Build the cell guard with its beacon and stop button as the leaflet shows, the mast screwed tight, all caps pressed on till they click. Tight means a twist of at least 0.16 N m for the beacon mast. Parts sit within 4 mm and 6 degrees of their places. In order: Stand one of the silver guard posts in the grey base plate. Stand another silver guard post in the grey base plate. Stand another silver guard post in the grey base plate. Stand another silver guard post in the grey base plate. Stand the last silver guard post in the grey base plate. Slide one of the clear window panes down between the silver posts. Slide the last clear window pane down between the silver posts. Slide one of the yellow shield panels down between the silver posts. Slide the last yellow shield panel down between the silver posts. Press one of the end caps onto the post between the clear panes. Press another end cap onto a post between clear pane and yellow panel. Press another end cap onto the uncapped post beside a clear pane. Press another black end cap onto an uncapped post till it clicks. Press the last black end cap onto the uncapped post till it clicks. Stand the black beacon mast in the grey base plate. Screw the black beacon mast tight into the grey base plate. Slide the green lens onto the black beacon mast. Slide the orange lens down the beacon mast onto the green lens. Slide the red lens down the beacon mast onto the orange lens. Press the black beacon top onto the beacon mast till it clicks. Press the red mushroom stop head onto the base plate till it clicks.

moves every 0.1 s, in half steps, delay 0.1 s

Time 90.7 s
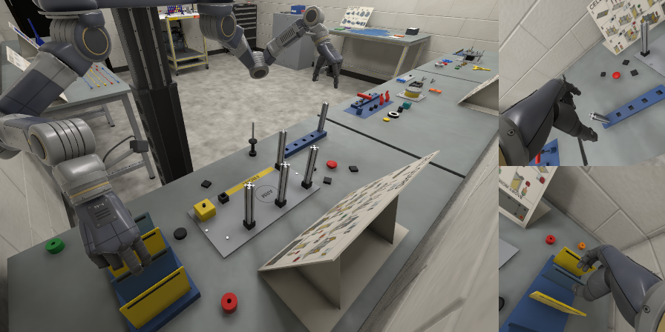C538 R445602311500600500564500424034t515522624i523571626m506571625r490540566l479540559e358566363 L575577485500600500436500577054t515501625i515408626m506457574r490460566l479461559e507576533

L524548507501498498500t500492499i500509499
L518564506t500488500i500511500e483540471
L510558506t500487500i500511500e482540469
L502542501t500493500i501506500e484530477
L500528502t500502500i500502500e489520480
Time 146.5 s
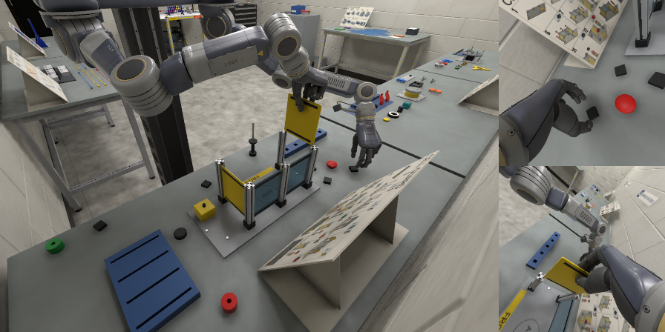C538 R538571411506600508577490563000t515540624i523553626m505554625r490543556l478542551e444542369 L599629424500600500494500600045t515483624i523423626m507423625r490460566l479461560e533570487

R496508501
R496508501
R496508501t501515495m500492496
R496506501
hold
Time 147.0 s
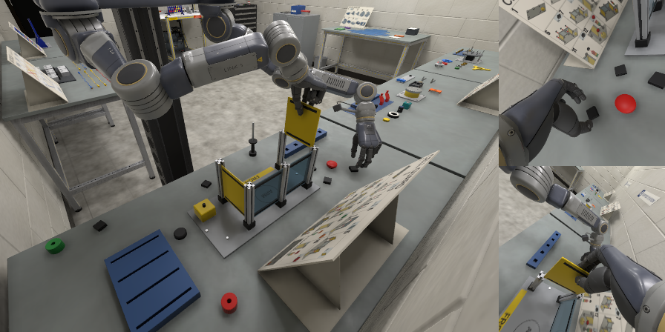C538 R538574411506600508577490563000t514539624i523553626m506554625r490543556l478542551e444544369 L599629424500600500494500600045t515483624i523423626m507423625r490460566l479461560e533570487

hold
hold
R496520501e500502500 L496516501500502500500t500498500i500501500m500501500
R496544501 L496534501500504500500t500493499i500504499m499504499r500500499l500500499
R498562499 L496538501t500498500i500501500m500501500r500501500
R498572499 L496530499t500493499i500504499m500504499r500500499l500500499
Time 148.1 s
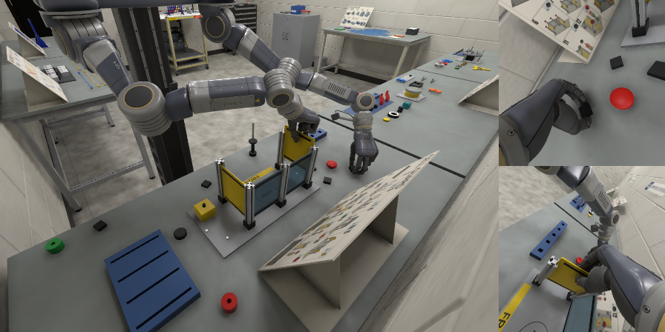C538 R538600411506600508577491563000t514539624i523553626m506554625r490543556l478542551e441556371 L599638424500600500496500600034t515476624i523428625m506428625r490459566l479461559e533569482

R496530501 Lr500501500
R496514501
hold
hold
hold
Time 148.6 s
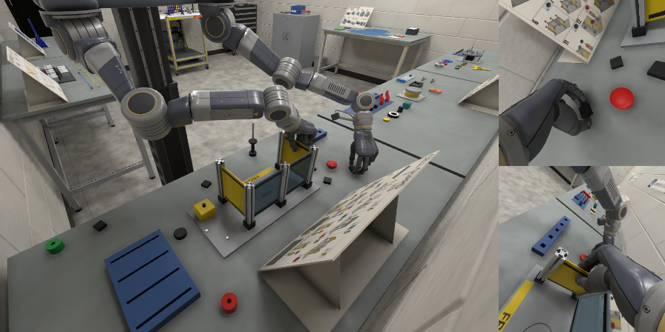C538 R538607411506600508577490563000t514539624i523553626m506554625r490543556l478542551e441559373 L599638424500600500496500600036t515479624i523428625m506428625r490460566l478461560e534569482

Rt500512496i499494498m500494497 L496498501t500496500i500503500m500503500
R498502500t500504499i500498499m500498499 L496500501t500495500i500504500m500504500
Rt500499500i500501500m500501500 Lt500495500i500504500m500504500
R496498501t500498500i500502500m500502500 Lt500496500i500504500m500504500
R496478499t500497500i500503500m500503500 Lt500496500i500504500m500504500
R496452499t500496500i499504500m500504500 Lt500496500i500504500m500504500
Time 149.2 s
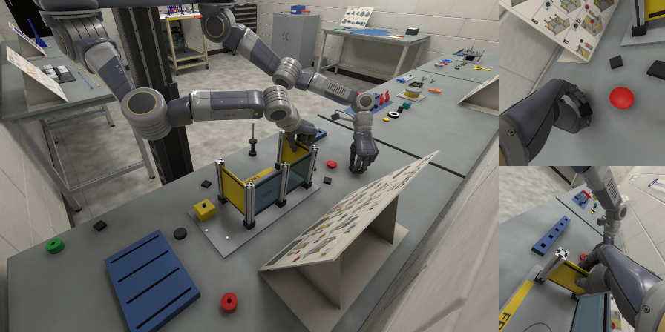C538 R538607411506600508577491563004t514537625i523555626m506556625r490543556l478542551e441559373 L599638424500600500496500600026t515473624i523433625m506433625r490460566l478461560e534569482

R487428499t500489500i500512500m500512500r500498503l501498502 Lt500499500i500499500m500499500
R471420499t501482500i500517500m500519500r500499503l500499503e491466471 L496496501t501491498i500503499m500503499r500500499l500500499
R432438492498498500500t501484500i501517500r500498507l501498505e460480452 L496482501t501483495i499507498m500507497r500500497l501500497
R394462486499494502500r500499505l500499503e426504442 L496464501t502478492i499511497m499511496
R377480484500494502500i500504500r500500504l501498503e411518445 L494446501500496498500t502479493r500500497l501499497e503500530
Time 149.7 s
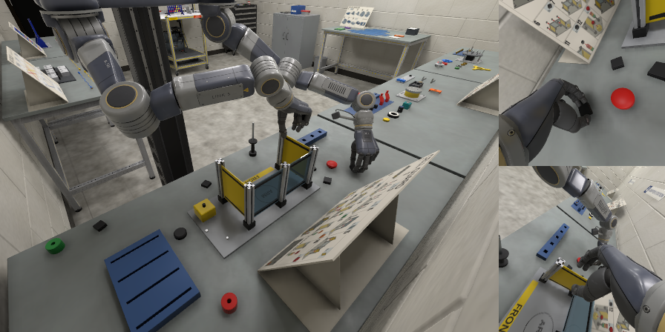C538 R528590410506600507576491564041t515519625i523575626m506575625r490541562l479540555e436553365 L599636424500600500496500600022t515471624i524434625m506434625r490460564l479461558e534569483

R371492484500494502500r500500502l501499503e407522454 L491430498500492500500i499512497m499512496r500500497l501500497
R371500484499492502500r500500502e401526464 L479416491500488500500r500500497l500500498
R374506481499492502500l500500502e397526473 L467406481500486500500m500511496r500500497l500500498
R375508476499492502500r500500501e393526482 L448406471500482500500
R374510473499490502500e388526494 L431410461500480500500r500499497l500499498
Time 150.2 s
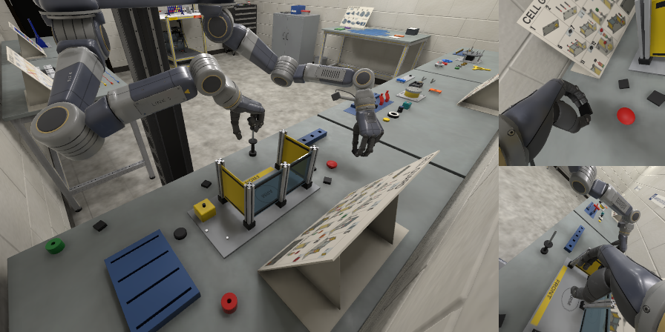C538 R494589405505600506572492569045t515517625i523577626m506576625r490541565l479539559e408559353 L594615421501600500486500599021t515471624i524434625m506435625r491460559l479460554e533571493

R374512471499490502500e384524503 L418420452499478502500
R377516468499490502500e382522514 L413430447499476502500
R380518463499490504500e381520526 L409440446500476500500r499499499l500499498
R381520459499490504500e380516539 L406446442500476500500
R383522456499492502500e382512549 L404454441500476502500
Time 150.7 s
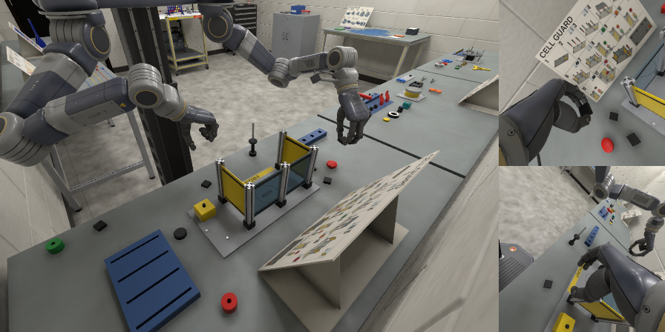C538 R460593395503600504566494575045t515517625i523577626m506576625r490541566l479539559e375566356 L571595407501600500465500594021t515471624i524435625m506435625r490459557l478459552e530573496

R384524452499492502500e388506558 L401460439500476502500r500498499
R387526449499490502500e400500563 L399466440500476500500
R390530446499490502500e415494566 L401472439500478500500
R391534442499490502500e427492563 L404480443499480502500
R393536441499490502500e440488558 L409488446499482502500
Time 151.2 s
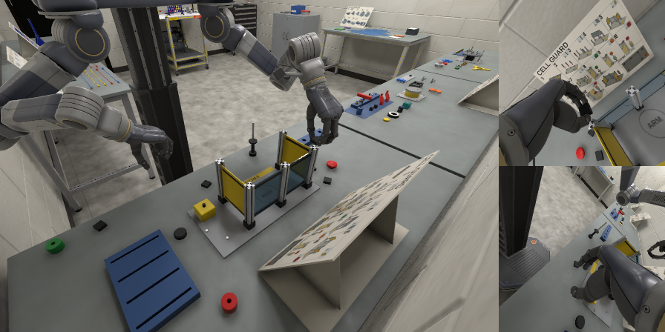C538 R429600381502600503560496580045t515517625i523577626m506576625r490541566l479539559e345567373 L544586390501600500445500584021t515471624i524434625m506435625r490457556l478459551e532572484

R397540438499492502500e452488550 L420498451500486500500
R399542438499492502500e463486542 L431508459500490500500
R406548440499492502500e474488529 L445520470500492502500
R415552444497494503500e482492521 L462526478500494500500
R427552454497496503500e491496513 L481524490
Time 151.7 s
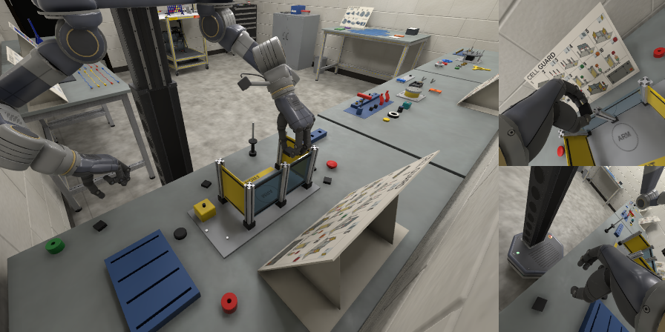C538 R402612365501600502554498584045t515516625i523577626m506576625r490541566l479539559e332564387 L525588379500600500436500577021t515471624i524434625m506435625r490457556l478459551e530571468

R442552463499496502500e497500505 L493518498
R459550475498496500500e502504500 L499512502
R473546484
R484538492 L501502504
R493526498 L500502502
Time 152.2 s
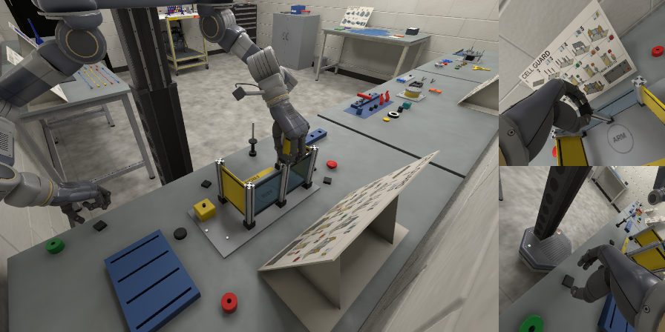C538 R389626356501600501552499586045t515516625i523577626m506576625r490541566l479539559e331565389 L523592377501600500435500576021t515471624i524434625m506435625r490457556l478459551e528573466

R498514500
hold
hold
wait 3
R501500504
R503500505 L501500506
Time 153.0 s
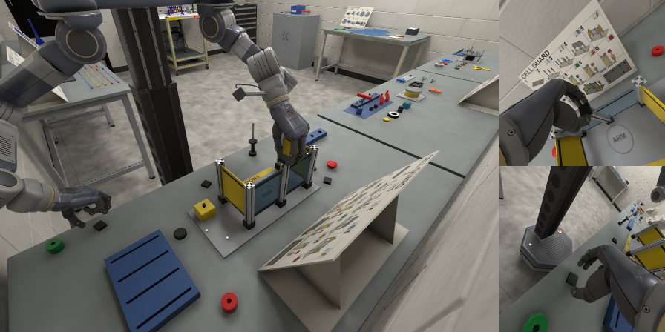C538 R389629356500600500552500586045t515516625i523577626m506576625r490541566l479539559e332566389 L523592377501600500436500576021t515471624i524435625m506435625r490457556l478459551e528573467

hold
hold
R500498502
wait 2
L503502503500502502500i498512496
L505506503
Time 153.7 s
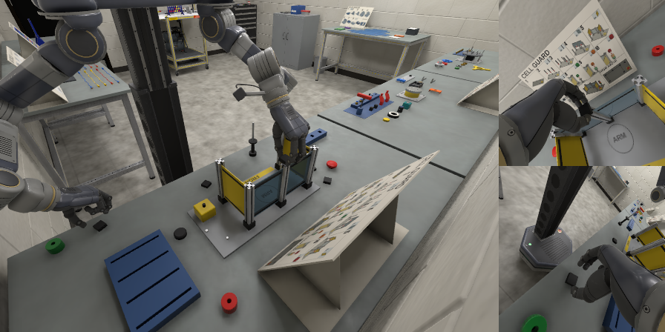C538 R389629356500600500552500586045t515516625i523577626m506576625r490541566l479539559e332567389 L524592378500600500436500577021t515471624i524435625m506435625r490457556l478459551e528573467

L505510503500502500500
L502510501
L500510502
L499508502
L499508504
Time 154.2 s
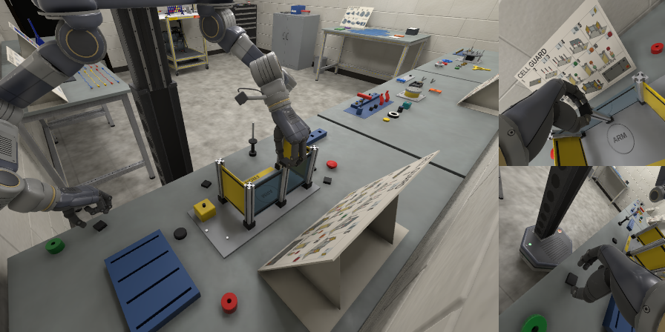C538 R389629356500600500552500586045t515516625i523577626m506576625r490541566l479539559e332567389 L524595378500600500437500578021t515471624i524435625m506435625r490457556l478459551e527574468

L501508504
hold
L500500502
hold
hold
R502516501500496500500t500504500i500496500m500497500 L500506502
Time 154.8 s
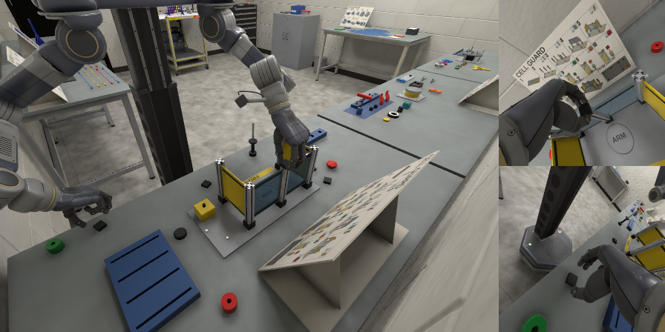C538 R389629356500600500552500586045t515516625i523577626m506576625r490541566l479539559e332567389 L524597378500600500437500577021t515471624i524435625m506435625r490457556l478459551e527575469

R502534501500494502500i500497500m500499500 L501514504
R500538500t501512498i500494499m500495499r500500498l500501499 L501518504
R500530500t500504499i500497499m500498500r500499500l500501500 L501522504
R502518501t500509498i500494499m500495499r500500499l500500499 L501522504
Rt499496501i500502501m500500501r500500501l500500501
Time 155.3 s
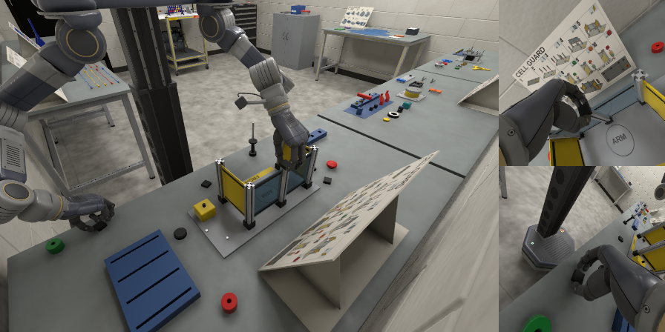C538 R389637356500600501549500587031t516525623i523571625m506572625r490540565l479539559e335569388 L524598377501600499437501578021t515472624i524436625m506436624r490457556l478459551e526576469

L501520506
Ri500503500
Lt502477493i499509498
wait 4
R502498501
hold
hold
R502500501t500506500i500496500m500495500 L501508504t501488497i499505499m500505499
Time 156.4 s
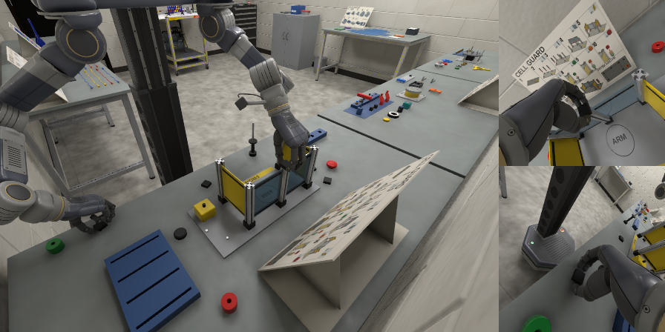C538 R389638356500600501549500587036t515522624i523572625m506572625r490540566l478539559e335570388 L525598377501600499437501578021t515472624i524436625m506436624r490457556l478459551e526576469

L501500504t499500500i500501500m500501500
R502500501t500506500i500496500m500494500 L501500504t500501500i500499500m500499500
Rt500505500i500496500m500494500 Lt500502500i500497500m500497500
Rt500502500m500497500 Lt500503500i500496500m500496500
Rt500500499i500496500m500500499 L499496504t500506500i500493500m500493500r500501502l500501501
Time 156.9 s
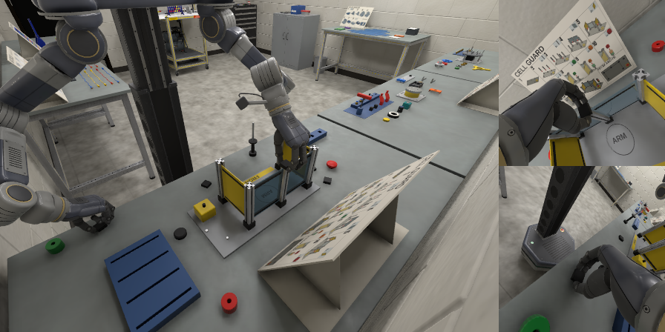C538 R390638356499600501549500587024t515527625i523567625m506566626r490540566l478539559e335570388 L525598377500600500437500577027t515475624i524433625m506433624r490457556l478459551e526576469

Rt501509498i500498500m500495498l501500499 L499476504r500503503l501503503
R500498502t502519495i499495499m500491497r500500497l501500497 L501452506t500503500m500496501r500502506l501502505
R500482502t503525492i499491497m499488496 L510430514500502500500r500501504
R504464501t502523492m499488495r500500497l500500497 L520422530500506500500l500500502e526464504
R517448502498502500500t502523492i499489496m499487494r500500497l500500498 L541434560500508500500r500500502l500500502e528476539
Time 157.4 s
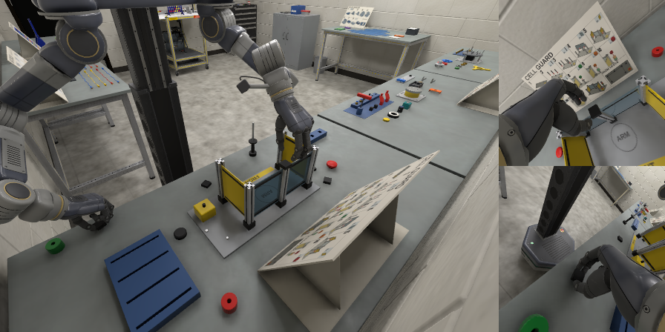C538 R390635355499600501549500587021t515530624i523566625m506565626r490540563l479539557e335569388 L526586379500600500438500578038t515480624i524427625m506427625r490460562l479461556e529572467

R534436504498504500500m500486495l500501498e498482484 L562456586500508500500e519494570
R559428504500508500500r500500497l501501498e507484470 L571486598500510502500r500500502e503516592
R581426503500508500500e520488456 L571516600500512502500r500500502l500500502e487532600
R597430503500508500500i499490497r500501497l500501498e534492445 L570544594500512500500r500500502e468542598
R606436503500510500500e545492438 L564562587500510500500r500500502e454546589
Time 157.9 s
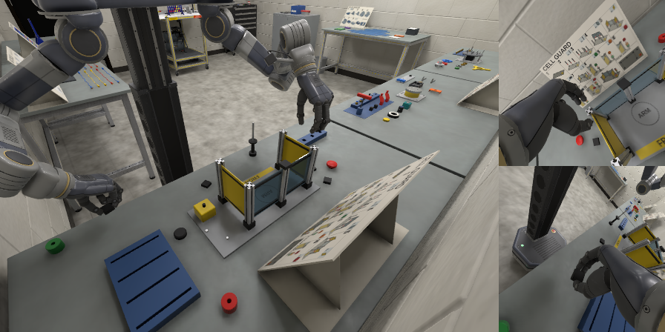C538 R405617356499600500554501584021t515529624i524566625m507565626r491540559l479540554e336565382 L543581403500600500445500584038t515480624i524427625m506427625r490460564l478461558e531573487

R612442502500512498500e554492436 L556578579500510500500l501500501e442548576
R613448502500512498500r499501498l500501498e563490436 L548590571500512500500e436546560
R616454503500514498500e571488436 L538598555500512500500e436544542
R618458503500514498500e578484438 L528600541500510500500e440538525
R618460503500512498500e587480442 L517594527500508500500e449532512
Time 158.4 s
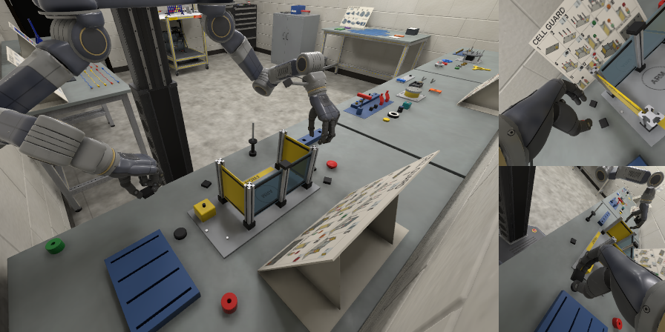C538 R437602356499600500564501577021t515529624i524566625m507565626r490542556l478542551e352562364 L557606421499600500455500589038t515480624i524427625m506427625r490460566l479461559e515586506

R620462502500512498500e592478447 L508586517e458526506
R621466500500512498500e598476454 L504572509501504498500
R619470500500512498500e600474464 L501558504
R617474501500512498500e601474474 L499542502
R613478502498510499500e601472482 L497528503
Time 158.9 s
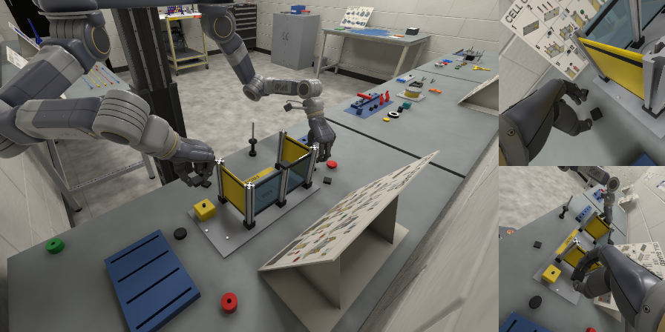C538 R470592356499600501571500570021t515529624i524566625m507565626r490542556l478542551e378555350 L559626424500600501459499591038t515480624i524427625m506427625r490460566l479461560e505593508

R601484501498508499500 L499514502
R586490500498508499500 L498504500
R572496499
R555502499500504498500
R534508498
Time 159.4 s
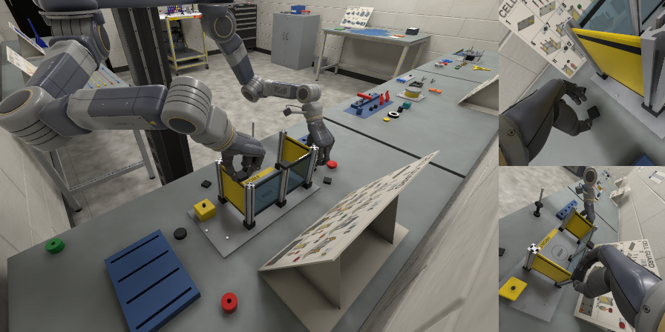C538 R496589357499600500576500565021t515529624i524566625m507565626r490542556l478542551e402550348 L559629424500600501458499591038t515480624i524427625m506427625r490460566l479461560e503594508

R516512498
R504510499
R498506500
R498502500
hold
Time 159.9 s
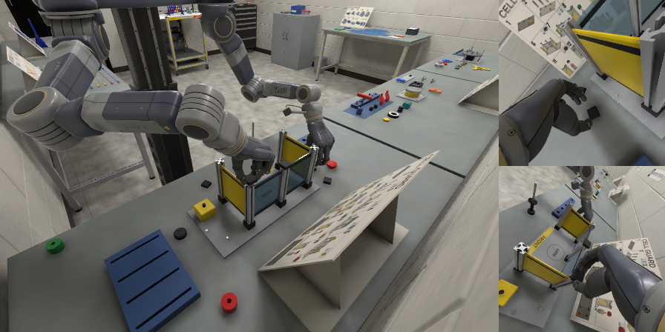C538 R500592356500600500576500565021t515529624i524566625m507565626r490542556l478542551e407550349 L559629424500600501458499591038t515480624i524427625m506427625r490460566l479461560e503594508

R498500500
hold
R496500501
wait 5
R494500501
L496500499
hold
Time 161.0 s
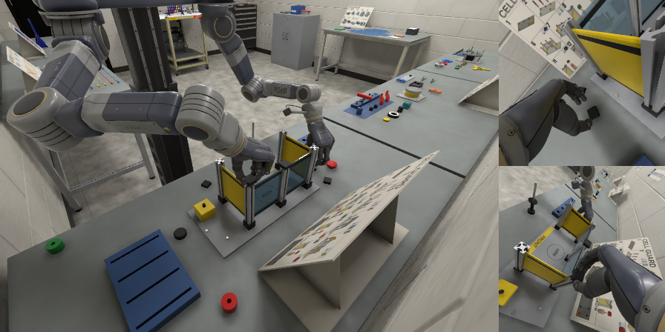C538 R499592356500600500576500565021t515529624i524566625m507565626r490542556l478542551e406551349 L559629424500600501458499591038t515480624i524427625m506427625r490460566l479461560e503594508

hold
hold
R498502500500498500500
R498506500
R498510500
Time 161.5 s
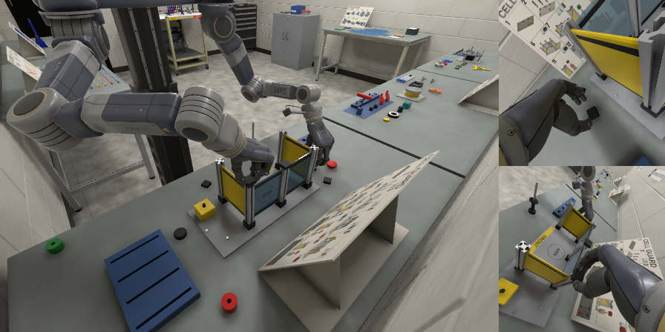C538 R499593356500600500576500565021t515529624i524566625m507565626r490542556l478542551e406551349 L559629424500600501458499591038t515480624i524427625m506427625r490460566l479461560e503594508

R498510500
R498510500e502498500
R498508500
R498506500
R498506500
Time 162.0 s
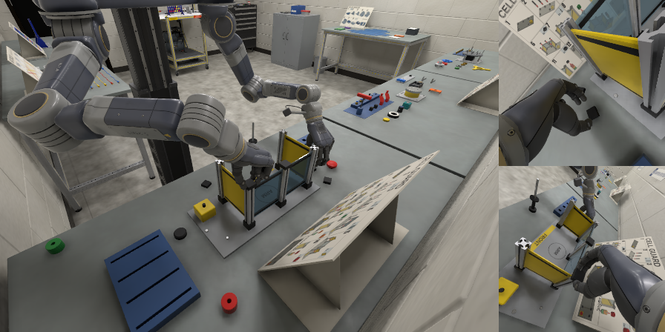C538 R499596356500600500576500565021t515529624i524566625m507565626r490542556l478542551e406551349 L559629424500600501458499591038t515480624i524427625m506427625r490460566l479461560e503594508

R498504500
hold
hold
R496508501 L498518500t500499500
R496514501 L496536501498502500500t500494499i499502500m500502499r500500499l500500499
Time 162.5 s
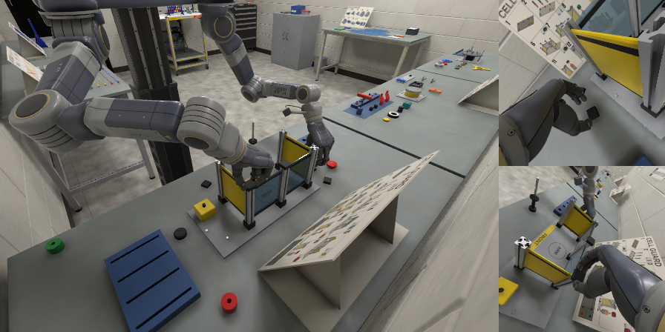C538 R499596356500600500576500565021t515529624i524566625m507565626r490542556l478542551e406552349 L559630424500600500458500591038t515480624i524427625m506427625r490460566l479461560e503594508

R498520500 L496538501t500499500i500501500m500501500r499500500l500499500
R498524500 L498532500r500500501
R498524499 L500518500r500500501l500500501
L500506500
R496520499
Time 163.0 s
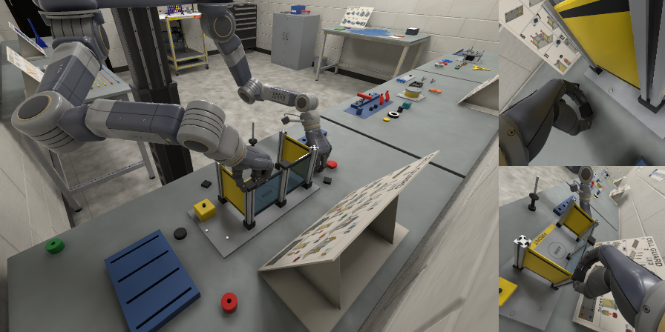C538 R500598356501600500576499565021t515529624i524565624m507564625r490542556l478542551e407553350 L559638425500600500459500591036t515478624i524428625m506427625r490460566l479461560e499596507

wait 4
L500500498
hold
hold
L500498500
hold
R496516499t501518495i499493499m499491497r500501500 Lt500496500i500503500m500504500
R496508499t500506499i500498500m500497499 L500500498t500495500i500504500m500505500
R496502499t500499500i500501500m500501500r500499500 L500502498t500495500i500504500m500505500
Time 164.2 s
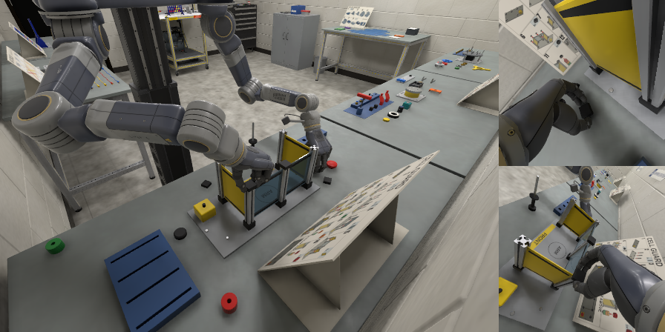C538 R500598356501600500576499565021t515528624i524565625m507564625r490542556l478542551e407553350 L559638424500600500459500591032t515477624i524430625m506430625r490460566l479461560e500596506

R496500499t500498500i500502500m500502500r500499500 Lt500495500i500504500m500505500
Rt500497500i500503500m500503500 Lt500496500i500504500m500505500
Rt500496500i500504500m500504500 Lt500501500i500504500m500501500
R499494502t500494500i500507500m500507500r500499502l500498504 Lt500496499i499501500m500502499
R499476502i500504500m499505500r500499506l500499503 Lt501486496i499504499m500506498r500500497l500500498
